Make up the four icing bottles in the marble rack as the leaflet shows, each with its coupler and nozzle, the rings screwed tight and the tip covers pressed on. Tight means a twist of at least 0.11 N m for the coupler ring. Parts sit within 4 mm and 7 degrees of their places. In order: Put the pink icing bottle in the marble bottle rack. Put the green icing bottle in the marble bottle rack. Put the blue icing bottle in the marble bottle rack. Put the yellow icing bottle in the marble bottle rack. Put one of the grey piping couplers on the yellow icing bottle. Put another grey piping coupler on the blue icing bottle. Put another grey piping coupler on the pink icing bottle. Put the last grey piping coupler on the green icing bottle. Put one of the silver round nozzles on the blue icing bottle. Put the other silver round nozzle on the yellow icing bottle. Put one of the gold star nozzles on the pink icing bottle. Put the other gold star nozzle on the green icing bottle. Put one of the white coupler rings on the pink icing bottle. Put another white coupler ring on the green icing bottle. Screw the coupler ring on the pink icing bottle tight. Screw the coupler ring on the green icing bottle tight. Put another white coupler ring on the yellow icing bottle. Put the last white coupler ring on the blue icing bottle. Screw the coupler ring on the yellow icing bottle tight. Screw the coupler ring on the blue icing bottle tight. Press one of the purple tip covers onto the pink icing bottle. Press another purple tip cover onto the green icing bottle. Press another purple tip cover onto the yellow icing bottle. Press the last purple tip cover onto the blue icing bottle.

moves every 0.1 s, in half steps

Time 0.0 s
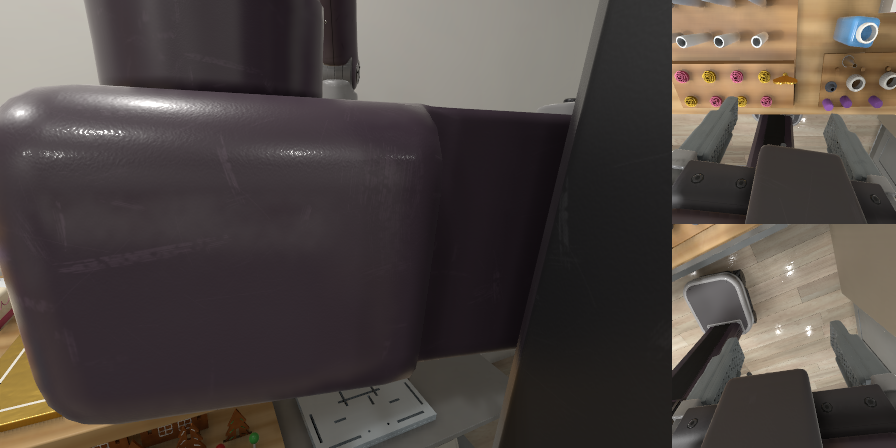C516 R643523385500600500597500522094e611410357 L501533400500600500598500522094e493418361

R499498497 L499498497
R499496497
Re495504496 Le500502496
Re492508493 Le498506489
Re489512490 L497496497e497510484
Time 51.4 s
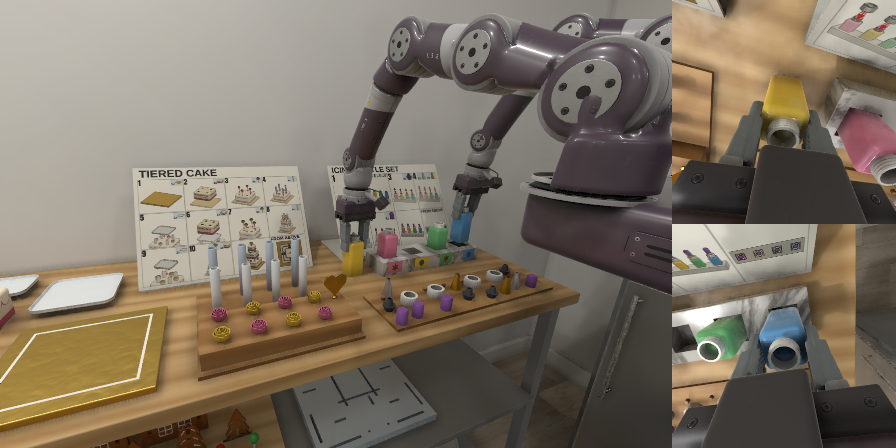C516 R600560485493599516591500542044e627449438 L515574446500600500587500549043e537462409

L501500498500500500490
R503496499 L501496498
L503474497500502500500
R501496498 L504446495
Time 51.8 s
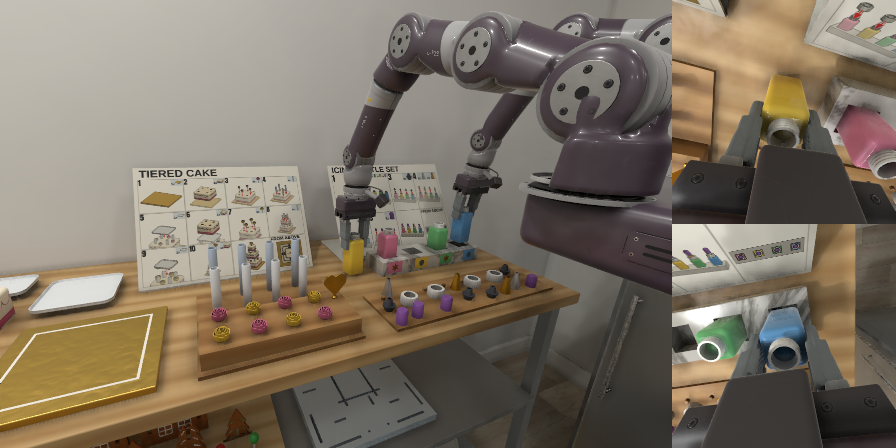C516 R600560485493599516591500542044e627449438 L515571446500600500588500548043e537460408

R501494498502498501500 L506416496
R503494497 L510400497500502500500
L518394503
R503496497 L531400509500502500500
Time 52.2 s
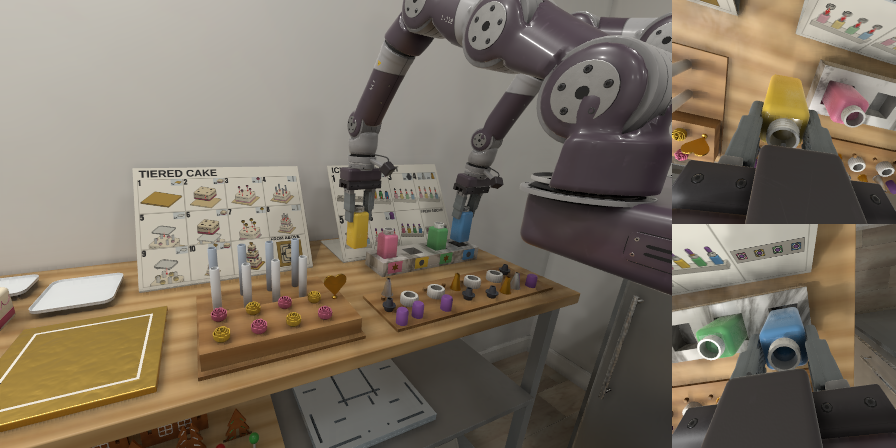C516 R600560485493598516590499543044e627448438 L517552446499600500588500547043e541446403

R503496497 L552414519500504500500
L574432530
R504496500 L590458538
L597478543501502498500
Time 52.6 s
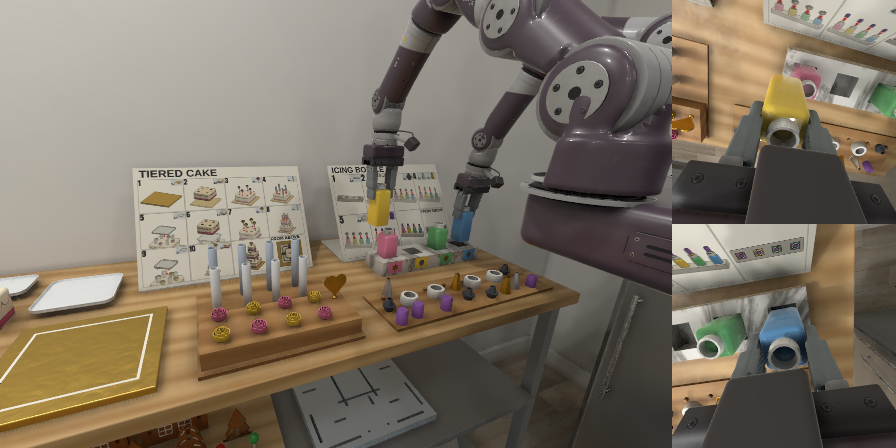C516 R600559485493598516590499543044e627448438 L533540453499600500589501546043e551438402

R503496497 L600494541501504498500
L599506539
L590528533500502500500
L578550531501502498500
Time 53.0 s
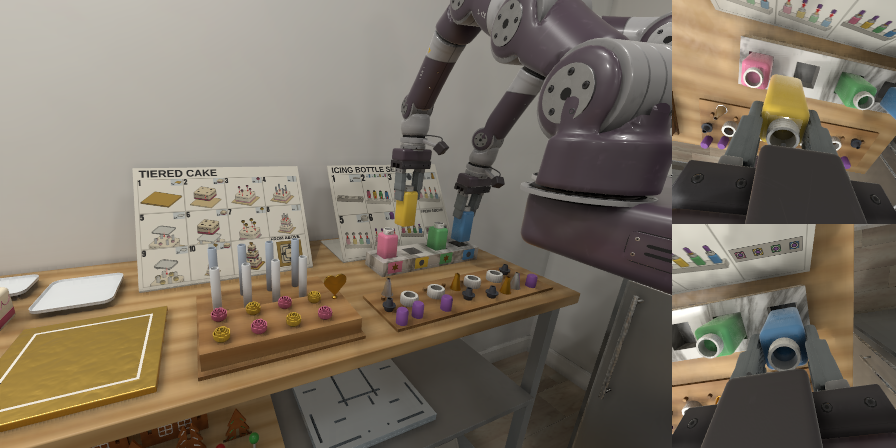C516 R600559485493598516590499543044e627448438 L550542460499600500590501544043e562441408

R499496497 L556570527501504498500
L535580520
L520570510
R500496496 L508548501
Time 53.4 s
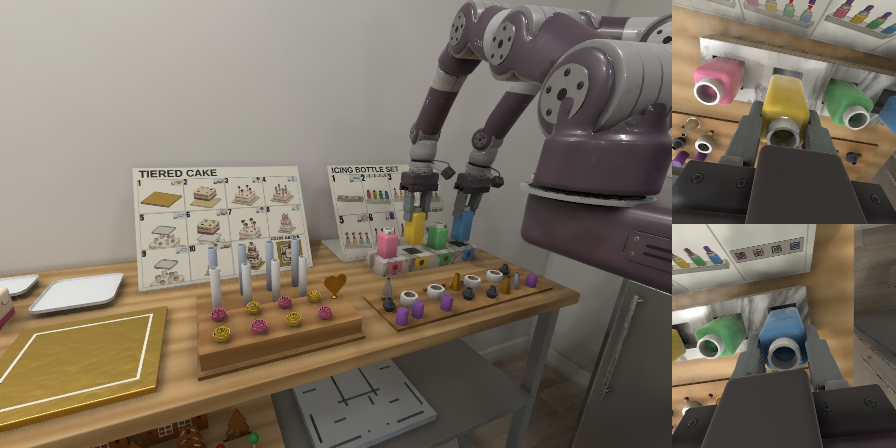C516 R600559485493598516590500543044e627448438 L559559465500600499590500543043e566452415

R500494496 L503524497
L502508494
hold
hold
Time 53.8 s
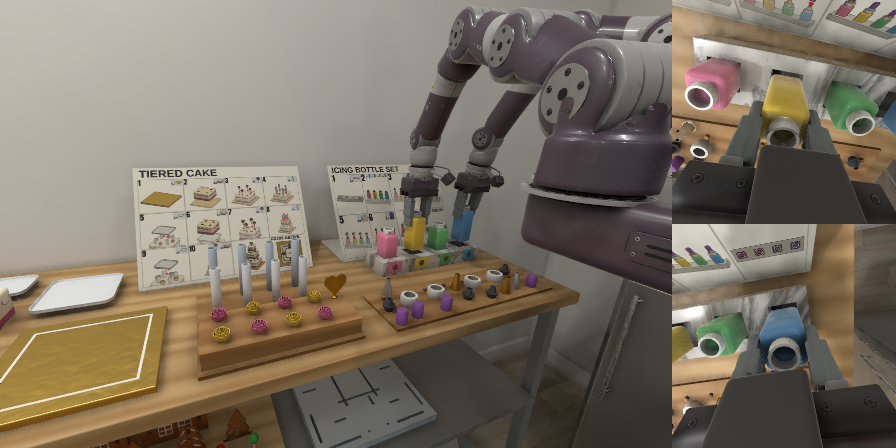C516 R600559484493598516590500543044e627448438 L559561465500600500590500543043e566454416

R500518500 L500518500
R500538500 L502538501
R500546500 L502544501499502502500
R498540499 L500538500
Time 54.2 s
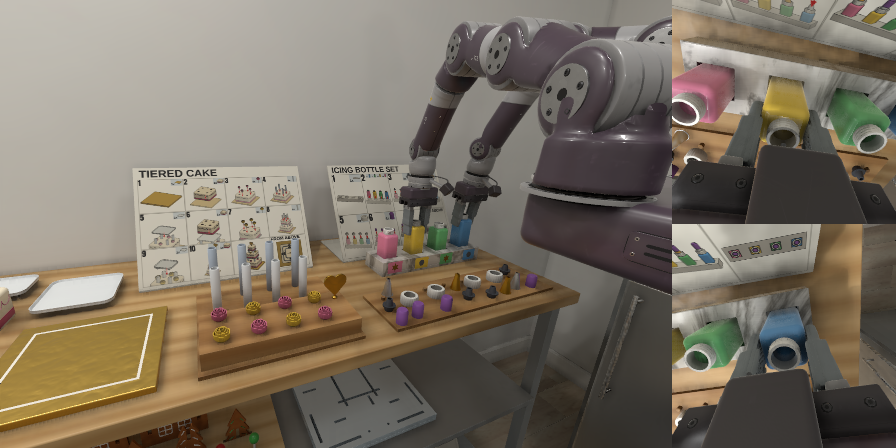C516 R600567485493598516591499543044e626453440 L559569466499600499591501542043e566460418

R501530496 L500526500500500500500
R501516496 L501514496
R503504497 L501504496
hold
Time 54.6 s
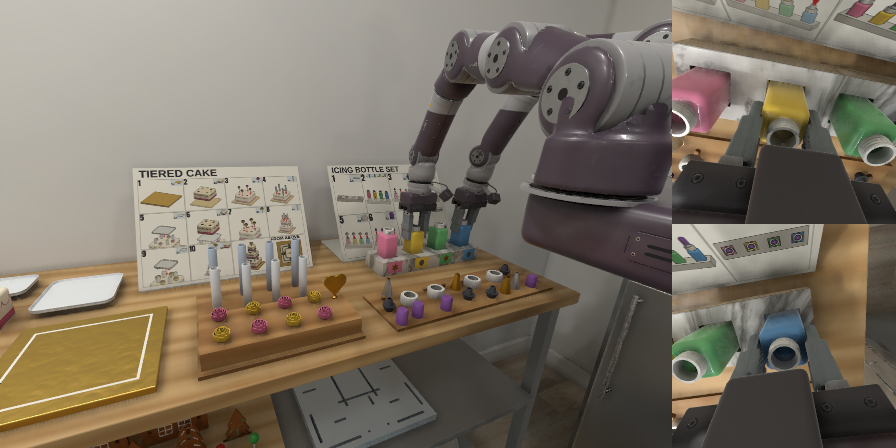C516 R600570485493598517590500543044e625456441 L559572466499600500591501542043e566463419

L501502498500500500500
R501498498
hold
R501500498501500498521 L499502497500500500521
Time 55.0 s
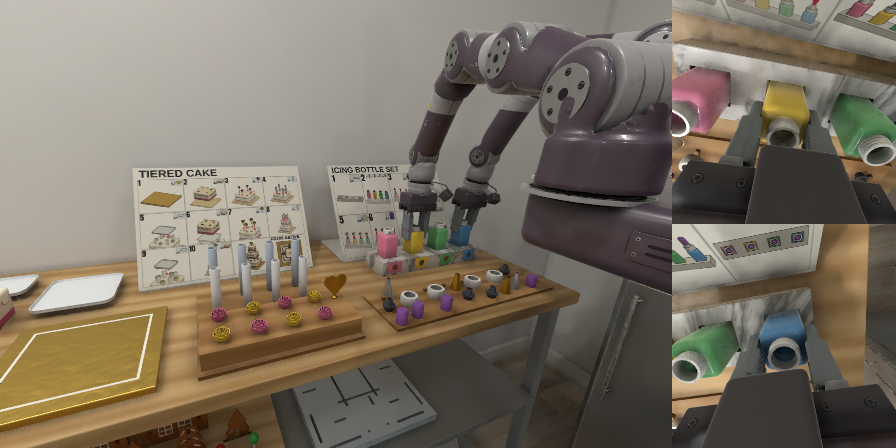C516 R600570485493598517591499542044e625456441 L559572466499600500591501542048e566463419

R501498498 L500502496
R501494498 L501498496
R503492499 L501494496
R503494497 L503494493
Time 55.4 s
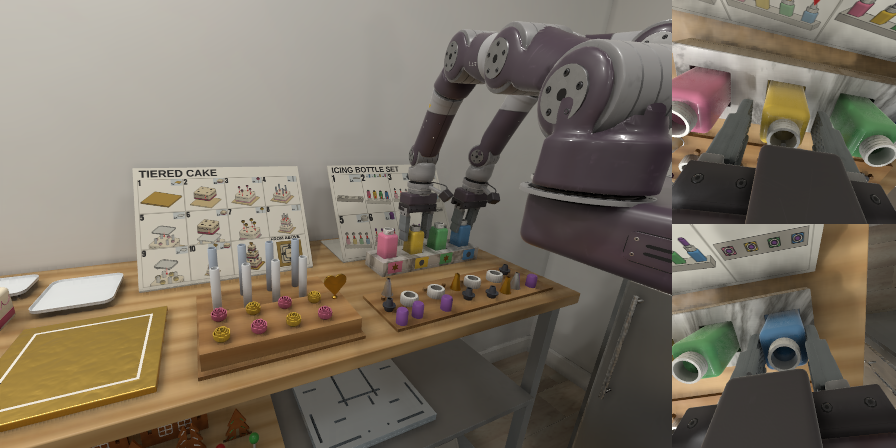C516 R600570485493598516591499542048e625456441 L559572465499600500591501542064e566463419

R511498483498500499500 L508496473
R521504467496500499500 L519500449
R531506450494500498500 L530504426
R539508436491500495500 L536506409
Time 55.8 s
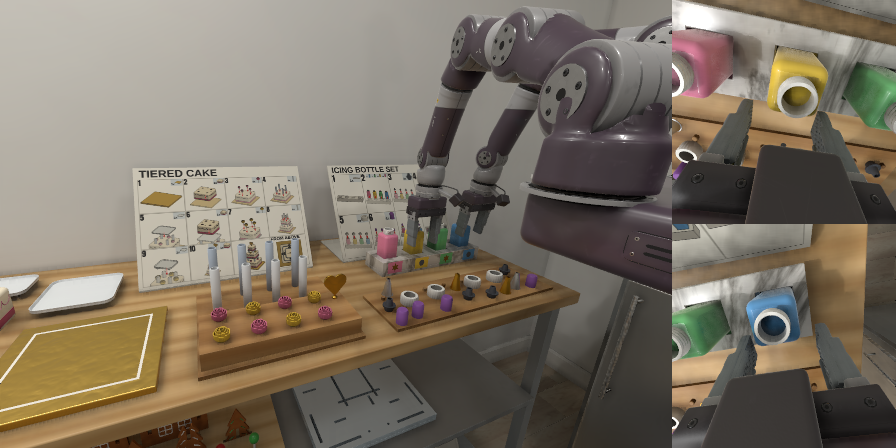C516 R605571477494599513591500542065e626454440 L563573454499600500591501542064e568457417

R541508430489500494500 L539506399
R542510426489500496500 L540506398
R543512424491500497500 L541506400
R543514424489500494468 L541506402501500498468
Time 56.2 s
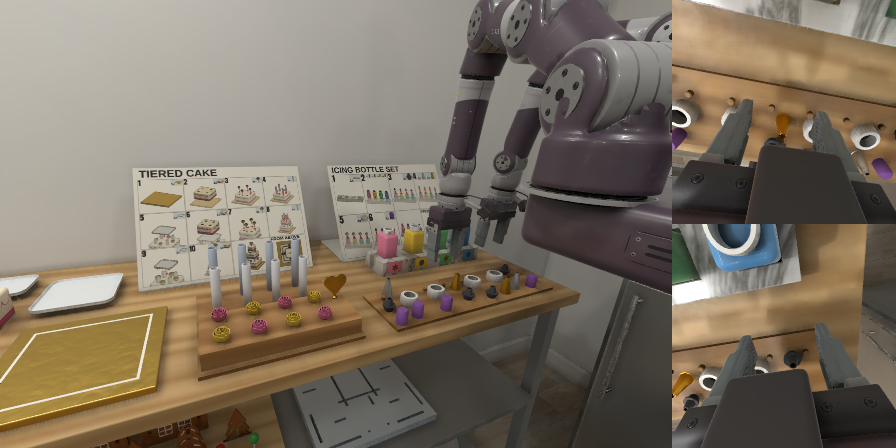C516 R614574462497600506591500543064e628451438 L572574433499600500591500542062e573450413

R538510431489500494500 L540506404
R532506437491500497500 L539506408
R524504451494500498500 L532504426
R517504466494500498500 L521504448
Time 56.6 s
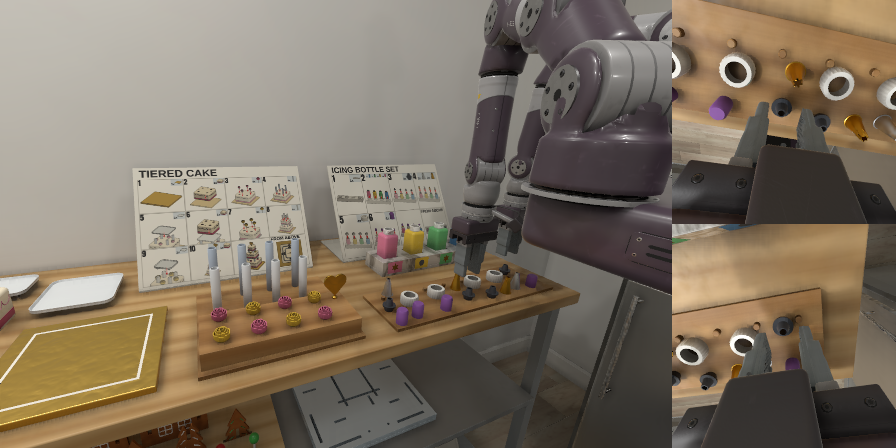C516 R620576451500600501590500543033e628450436 L579575416500600501591500542032e579448411

R508502484 L512502474
R503500493
R501498498
hold
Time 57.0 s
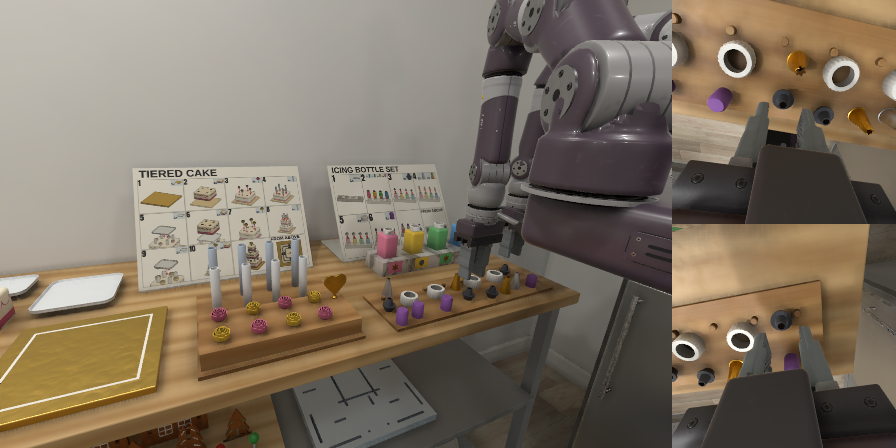C516 R621576449500600500591500542033e629450436 L580576414500600500591500542032e580449410

R501502498 L500502496
R499518497 L500516494
R497536497e496516505 L501534492e503534527
R498540499e488538515 L502540494e501526522
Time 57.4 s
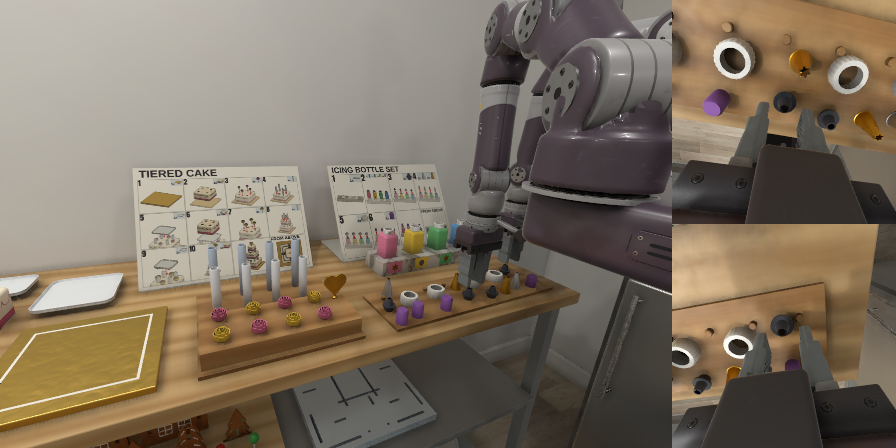C516 R620581449500600499591500542033e628454437 L580581413500600500591500542032e580452413

R497536501e494520511 L501534496500500500500e503536520
R498524499e493524508 L501524498e503518510
R499510497502500501468 L503512497500500500467e502514507
R501504496e497504501 L501506496e502510505
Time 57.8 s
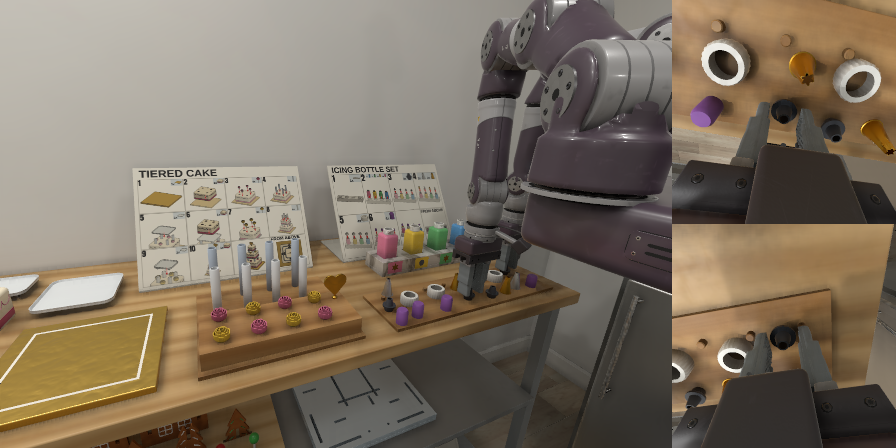C516 R620586449500600500591500542017e626459439 L581585413500600500591500542016e581458415

R499500497 L500504500
hold
hold
R501502498
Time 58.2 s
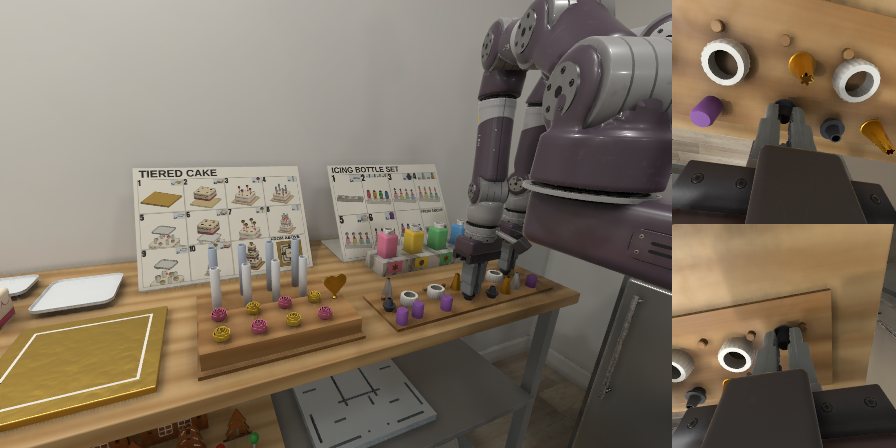C516 R620586449500600500590500543014e626459439 L581585413500600500591500542013e581458416

R501498498 L498500499
R499484497 L497480501
R497464501 L494454504
R493438508 L487430523
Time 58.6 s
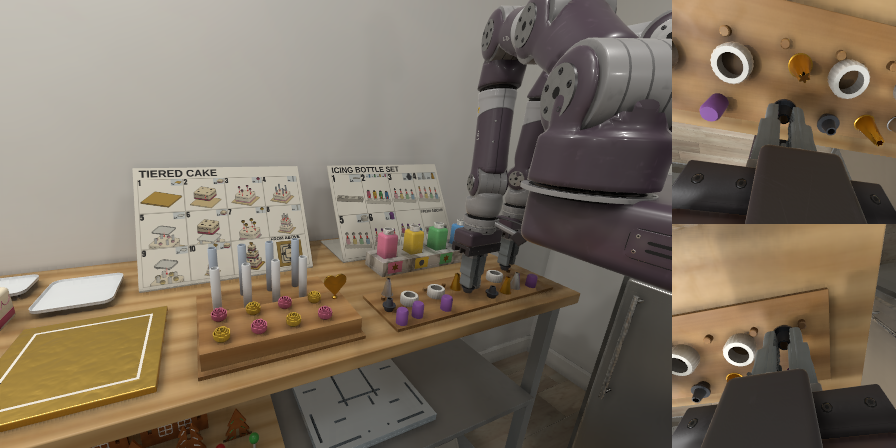C516 R620581450500600500590500543014e627456438 L580579414500600500591500542013e580454414

R489422519 L481420544
R478422537 L472430571
R470434551 L464446591
R463446565 L458456602
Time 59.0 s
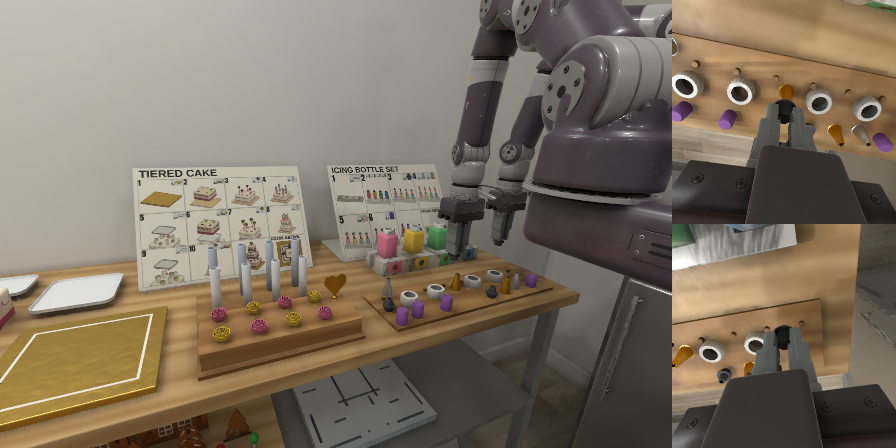C516 R615566459500600500591500543014e629445434 L574566430500600500591500542013e575442409

R461456571 L456460601
R459462570 L458462595
R457462569 L459460594
R458464568 L461462592
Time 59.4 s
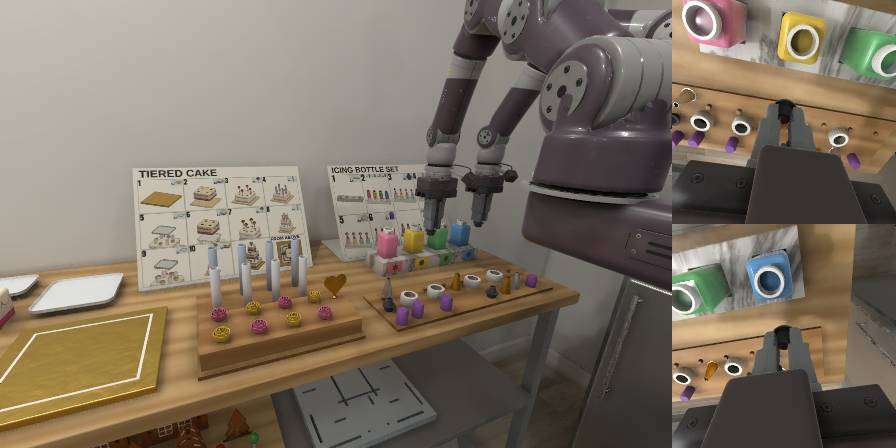C516 R606558474500600500591500542014e628445437 L564558451500600499591500542013e569443410

R464468563 L464466587
R472478552 L471474566
R480484537 L479482545
R489490517 L490490522
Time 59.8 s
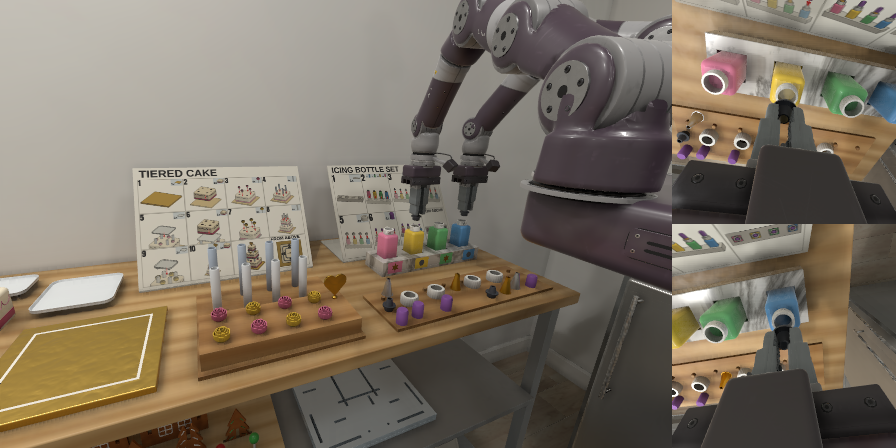C516 R600554484500600500591500542014e627449440 L559553465500600499591500542013e566448413

hold
hold
hold
L501498498
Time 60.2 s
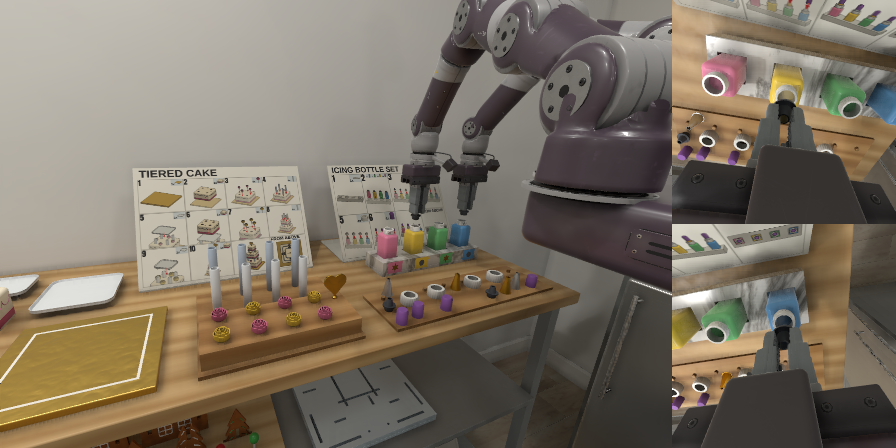C516 R600553484500600500591500542014e627449440 L559553465500600500591500542013e566448413

hold
R501506498 L503506499
R501520498 L504522500
R501528498 L504530500
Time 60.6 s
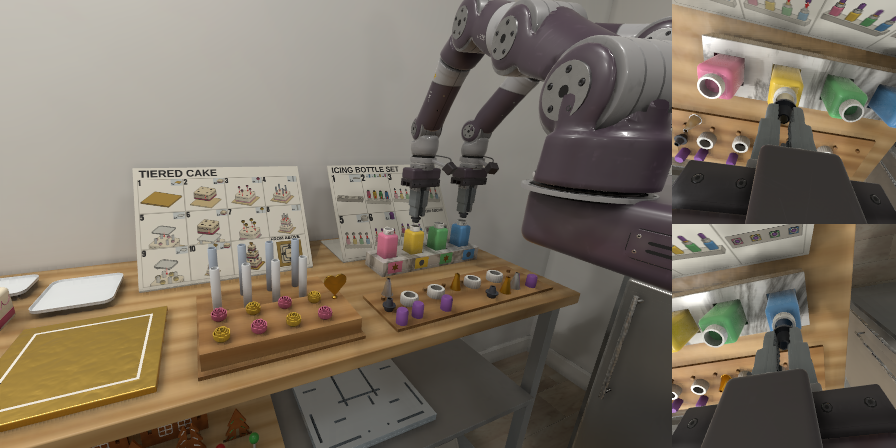C516 R600555484500600500591500542014e626450440 L559555465500600500591500542013e566450414

R501528498 L503530499
R500522496 L503524499
R500516494 L501516496
R500510496 L501508496
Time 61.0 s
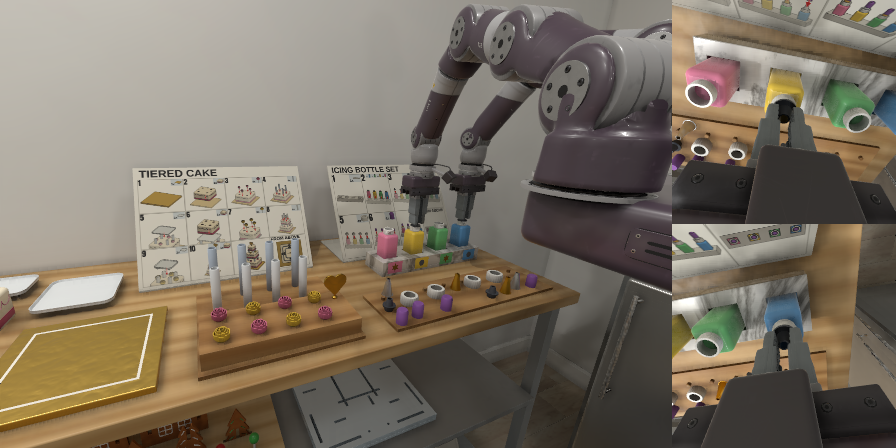C516 R600560484500600500591500542014e625453442 L559560465500600500591500542013e566454416

L501504498
hold
R503506497
hold
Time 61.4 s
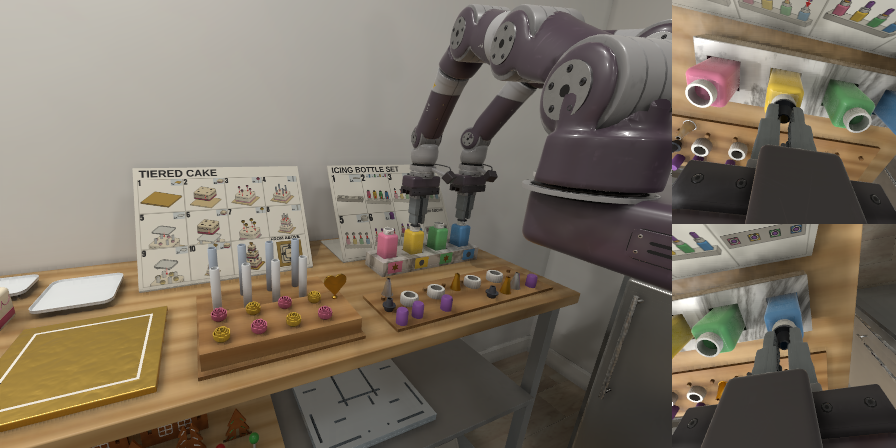C516 R600560484500600500591500542014e625454442 L559560465500600500591500542013e566454416

R501504496499500497518 L501504498500500500519
R501502496 L501502496
R501500498500500500500
L501494498
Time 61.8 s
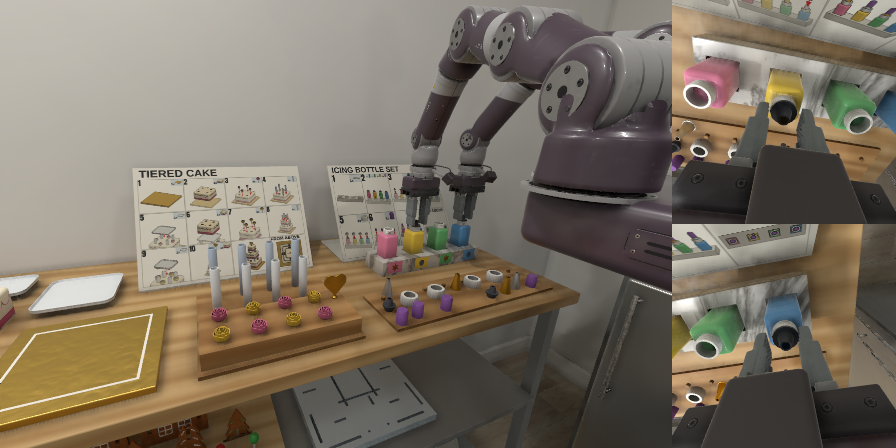C516 R600561484500600500591500542032e625454442 L560561465500600500591501542032e566454416

R502486494 L500484494
R502470490 L496470488
R501468475 L489470472
R498482452 L480484450
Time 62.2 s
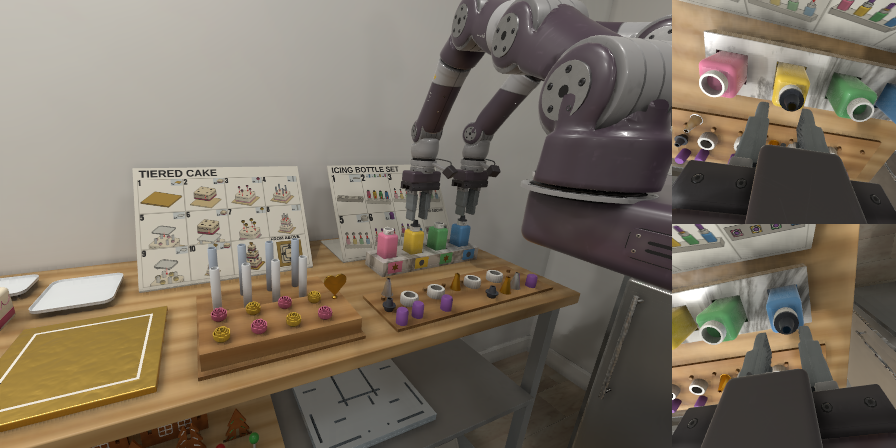C516 R600557481500600500591500542032e626450440 L558556461500600500591500542032e566449414

R497502433 L471502428
R496516419 L466512415
R494524412 L464518408
R494528408 L465522406
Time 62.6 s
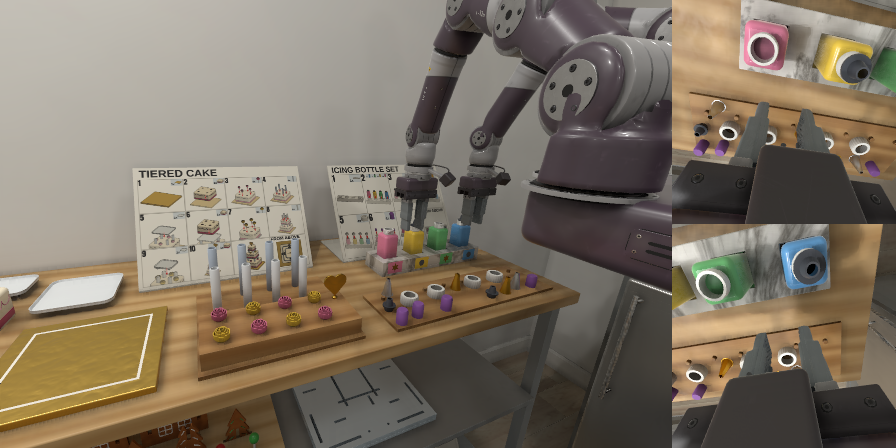C516 R599560464500600500591500542032e623445433 L551559444500600500591500542032e561443408

R494528406 L465522406
R496526407 L467520405
R497526409 L466520402
R499526412 L463520403
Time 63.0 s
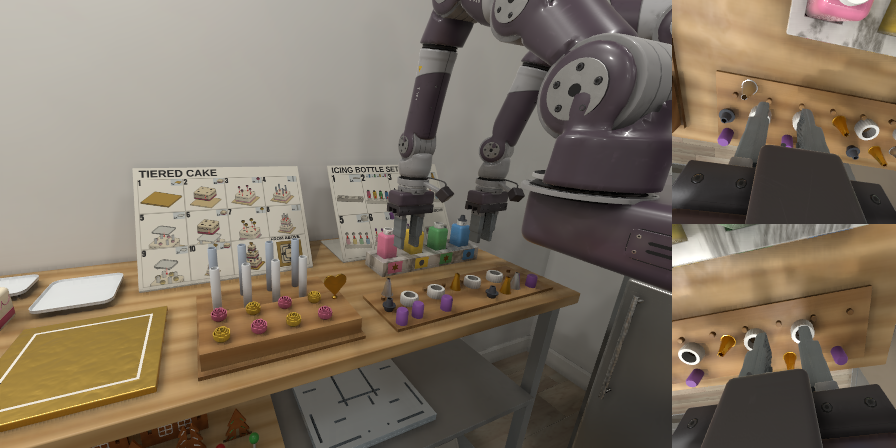C516 R598566445500600501591499542032e618445426 L543564424500600500591500542032e553440403

R499528412 L462520407
R495530415 L466520408
R493530416 L467524415
R493530414 L467532424
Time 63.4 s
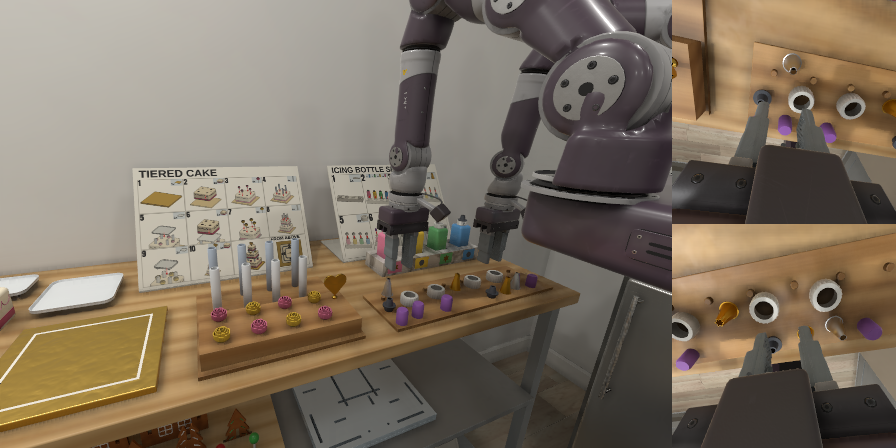C516 R597573427500600500591499542032e611447418 L536569405500600500591500542032e542442398

R494526425 L472536443
R497518445 L484536468
R500508470 L495528490
hold
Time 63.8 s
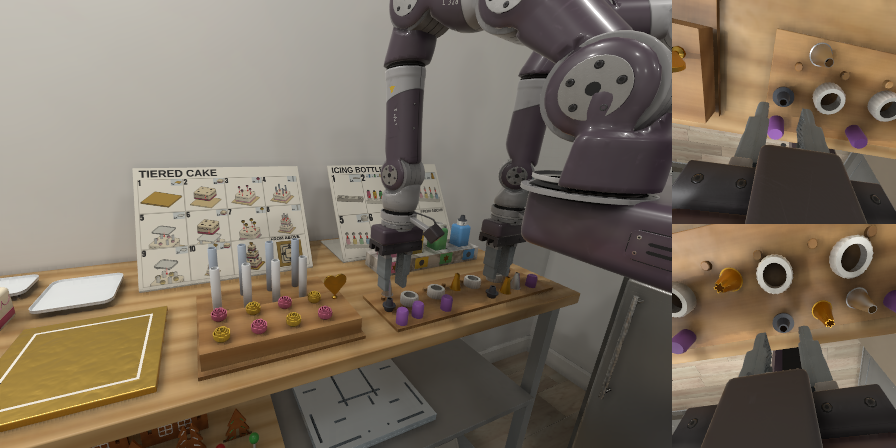C516 R596576417500600500591500542032e607450411 L532576399500600500591500542032e535449396

R501500496 Le490506511
L503498499
hold
hold
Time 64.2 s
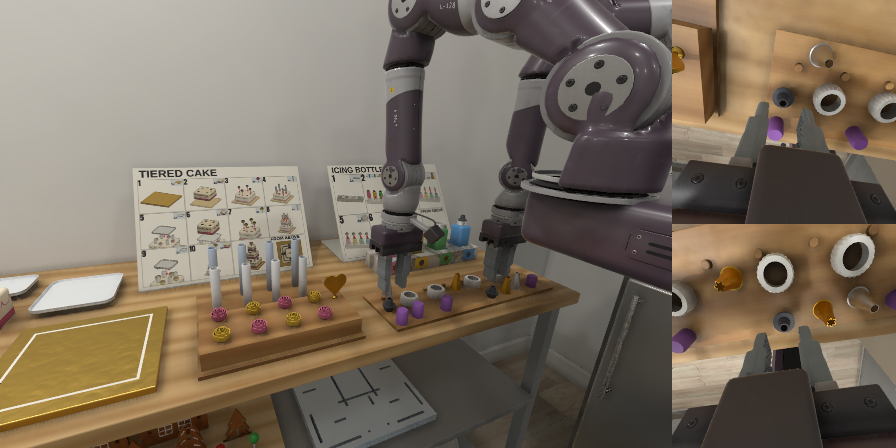C516 R596576417500600500591500542032e606450411 L532577399500600500591500542032e534449397

R503516499 L503518499
R503534499500502500500 L503534499
R503540499 L500540500
R503534499 L500532500
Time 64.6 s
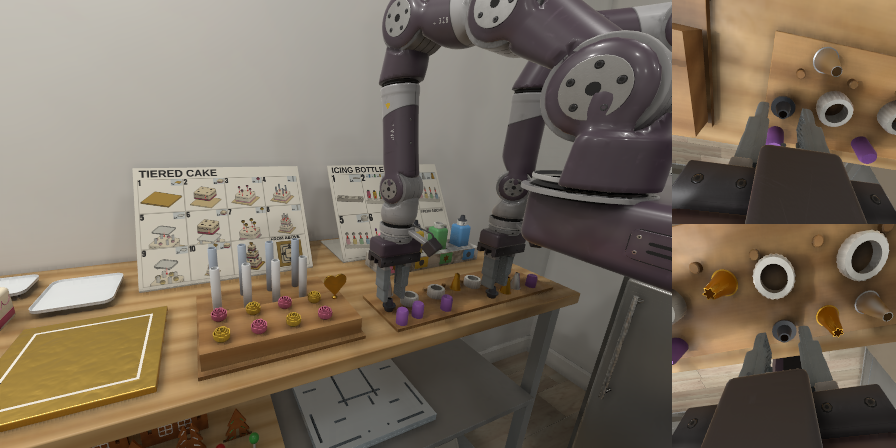C516 R596583417501600500591500542032e604456412 L532584399500600499591500542032e533455399

R503524497 L503520499
R501512496502500501468e506516496 L503510499502500501468e493514508
R503506497 L503504499e493506506
R503502499 L503502497500500500500e497504503
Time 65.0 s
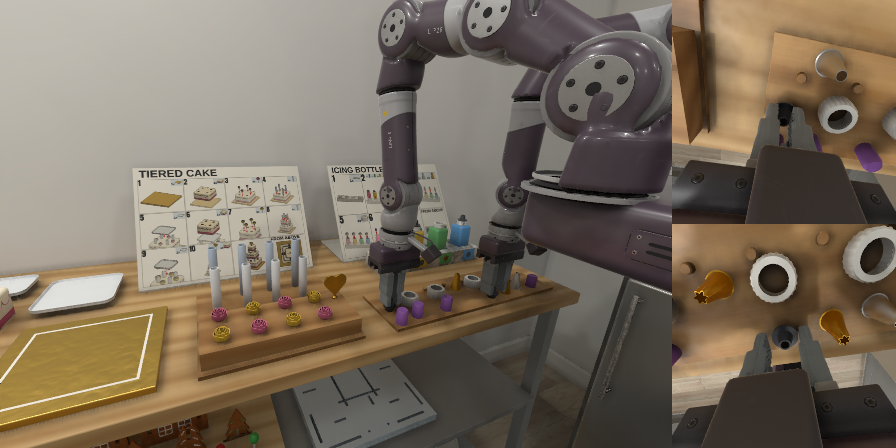C516 R596586416500600500591500542032e604460412 L532586399500600500591500542014e531458400

R503500499500500500500 Le499504502
hold
hold
R501496498 L503498499
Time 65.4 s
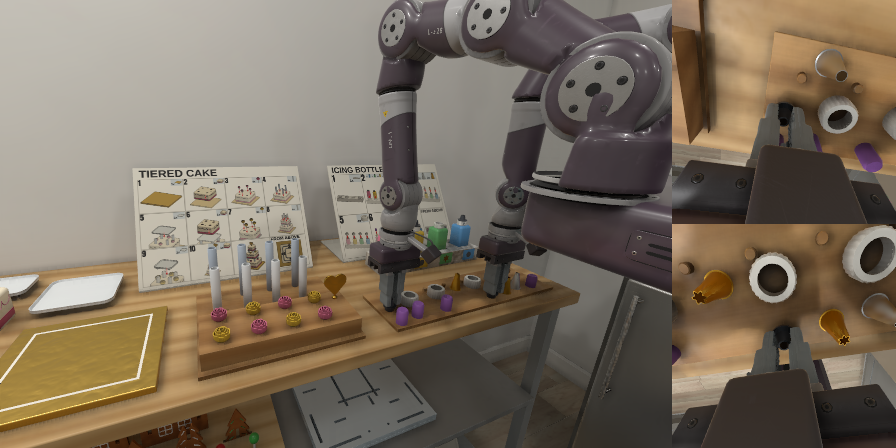C516 R596586416500600500591500542015e605460411 L532586399500600500591500542014e531458401

R500478500 L502482501
R497456507 L502462507
R492440527 L505442525
R486434548 L510436547
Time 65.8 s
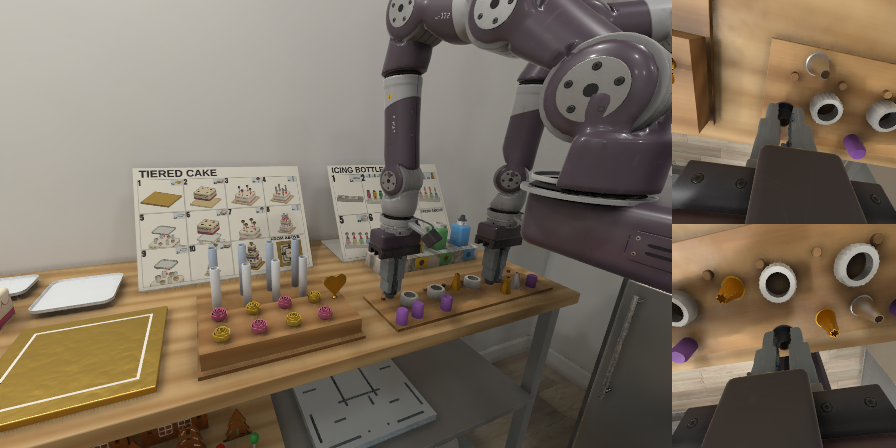C516 R594579419500600500591500542015e607453412 L532579401500600500591500542014e534452399

R482444570 L512444571
R479458584 L509454584
R477464592 L507464590
R473460595 L507466590
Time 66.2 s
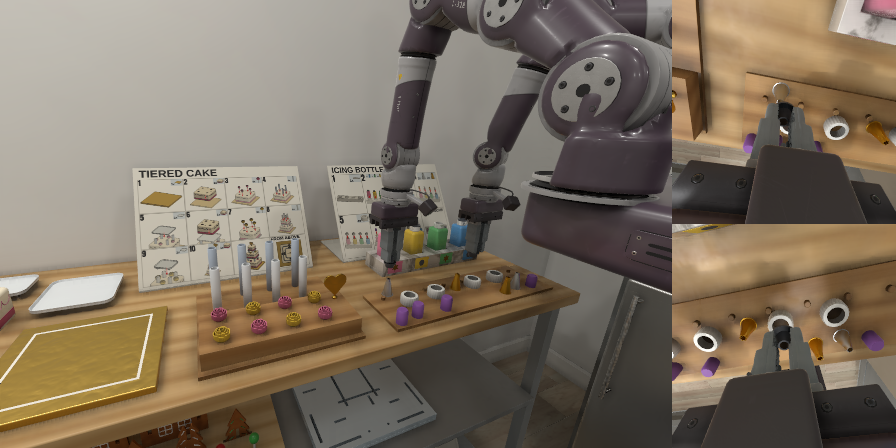C516 R589567438500600499591500542015e613447418 L534568420500600499591501542014e543444402

R475460591 L510464587
R475462589 L513458586
R477464590e495498547 L517456587e517498506
R479464592 L517458592
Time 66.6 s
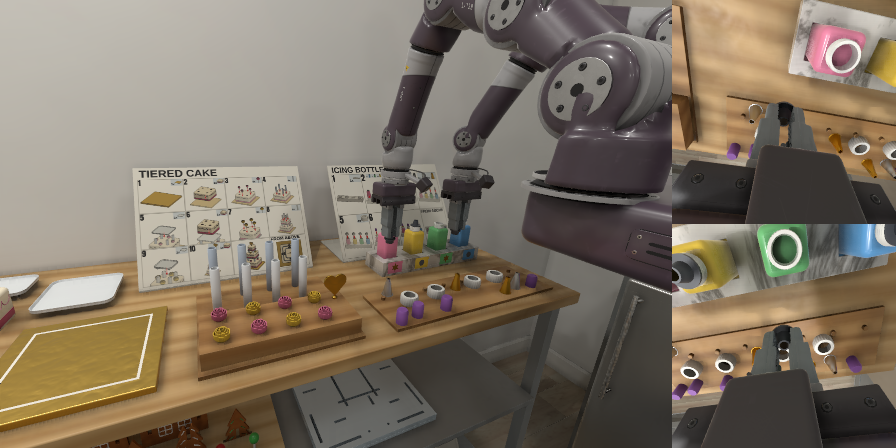C516 R584559457501600499591500542015e614447427 L537560439500600500591500542014e550443404

R482464589 L514462588
R482462583 L512468577
R485470563 L510474559
R489480541 L507482539
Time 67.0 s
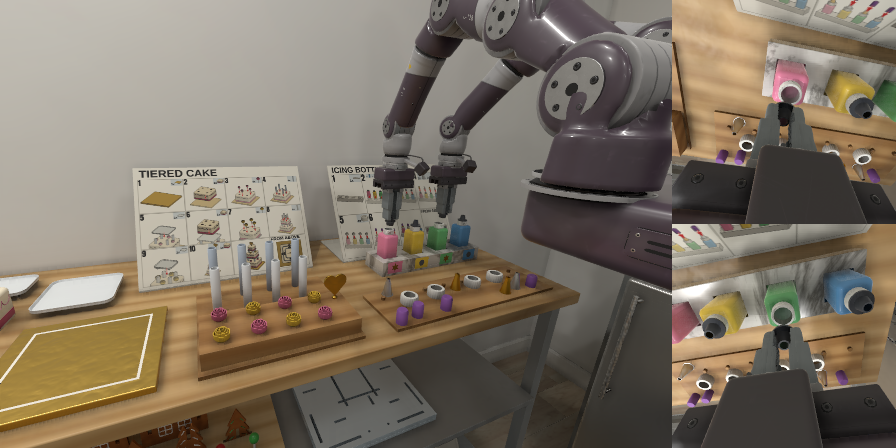C516 R580553473500600499591500542015e615450433 L539554454500600499591500542014e554445408

R495490519 L504490518
hold
hold
hold
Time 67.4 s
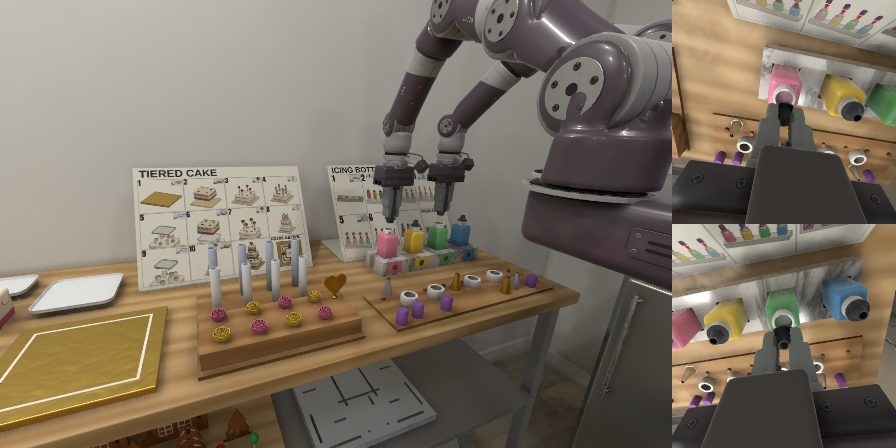C516 R580552475500600500591500542015e615451434 L539553456500600500591500542014e554446409

R501498498
R501502498 L501500498
R501514496 L500512500
R502528494 L500526500
R502532494 L502530501
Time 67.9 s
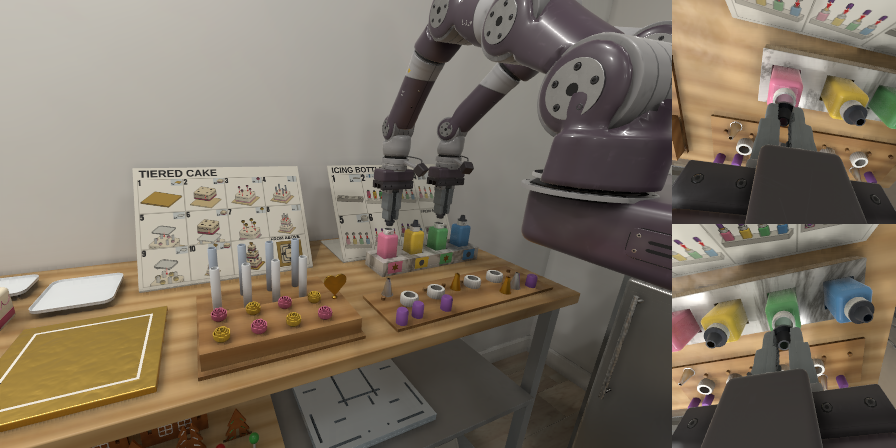C516 R579555474500600500591500542015e614453435 L539555456500600500591500542014e554448410

R501530496 L502528501
R503522499 L501520498
R503514499 L501512498
R503506499
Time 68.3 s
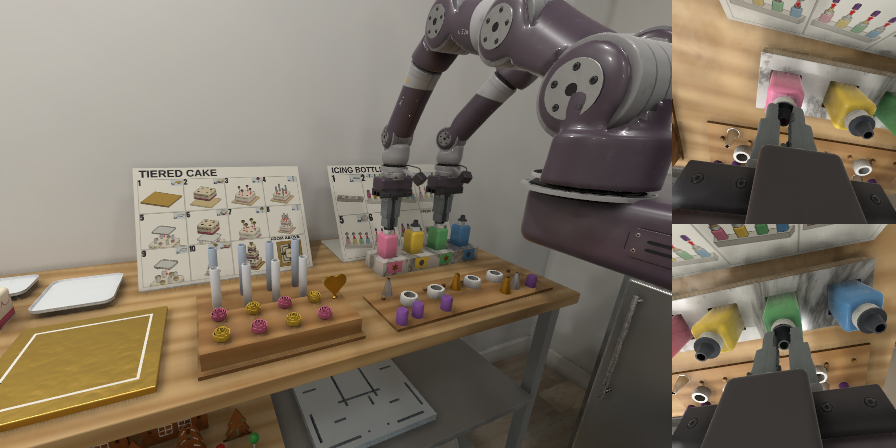C516 R580561474500600500591500542015e614456436 L539561456500600500591500542014e553451411

hold
hold
R501500498500500500517 L500502500501500498518
R501498498
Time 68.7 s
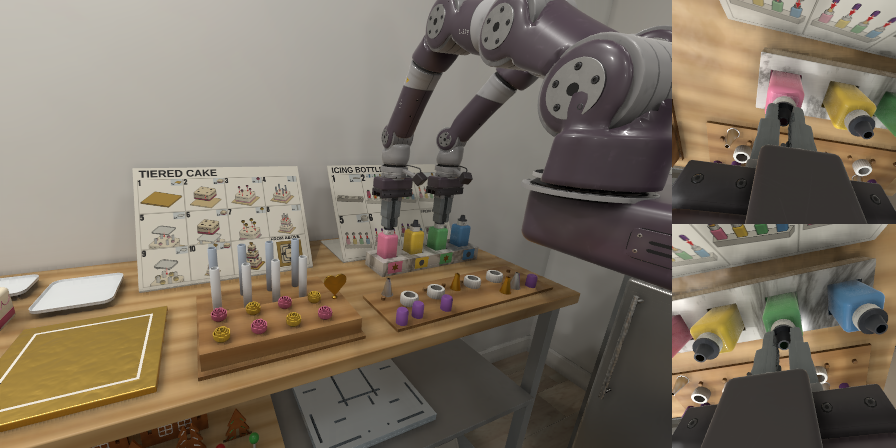C516 R580561474500600500591500542015e613456436 L539561456500600500591500542014e553451411

R501496498 L503500499
R503490499 L503492497
R507480494 L501478492
R511474487 L499468485
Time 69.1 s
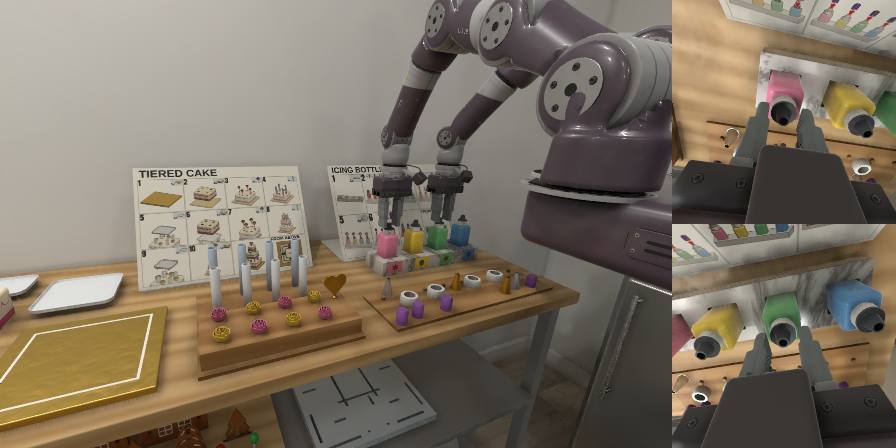C516 R580560474500600500591500542032e614455435 L539560456500600500591500542032e553450411

R526490471 L498474465
R542512451 L496490447
R557526432 L495508428
R564530419 L493520414
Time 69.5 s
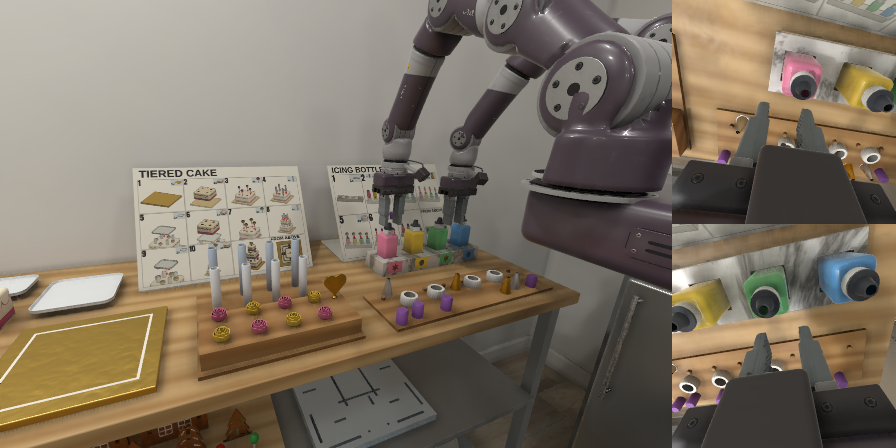C516 R586560467500600500591500542032e617449432 L538557448500600501591499542032e552444406

R570532415 L494528408
R571532418500500500505 L491530409497500501505
R570532419 L490530413
R568532421498500499497 L489530419500500500497
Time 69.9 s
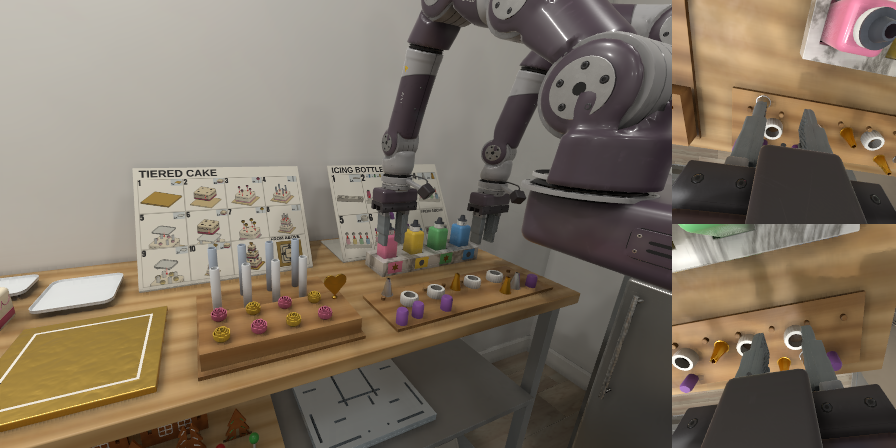C516 R600567450500600501591500542037e619445429 L536563429500600500591500542037e548442402

R565534417 L489542432500500500500
R558534419 L491554450
R547526436 L496552471
R535518458 L502538488
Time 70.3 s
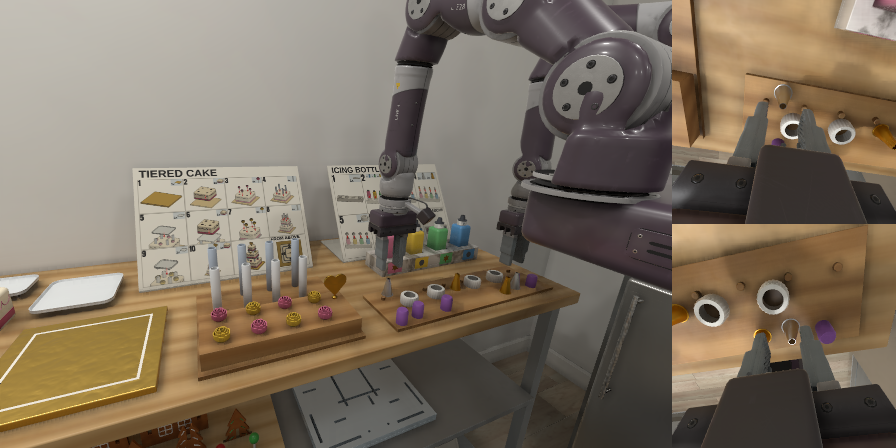C516 R614575432500600500591500542034e619448427 L533574416500600500591500542034e542449402

R522508476 L504520495
hold
hold
hold
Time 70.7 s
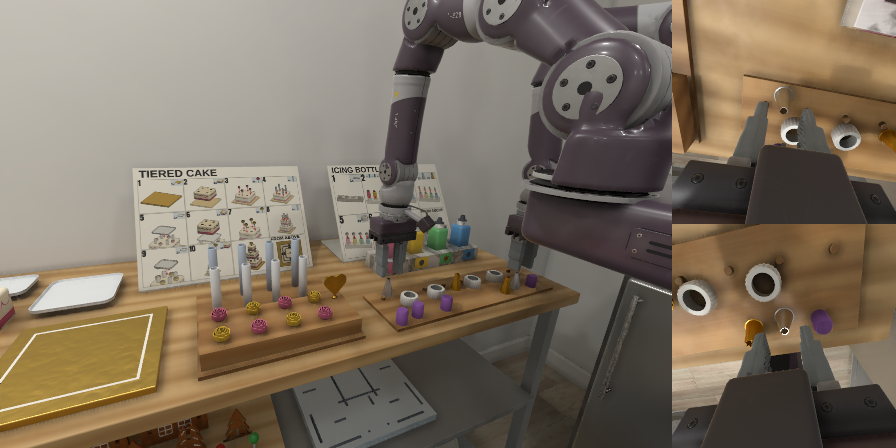C516 R617576429500600500591500542034e619449427 L534577416500600500591500542034e541451403

R499520502 L503518499
R500540504500498500500 L505536498
R503546503 L505542498
R502538501 L505536498
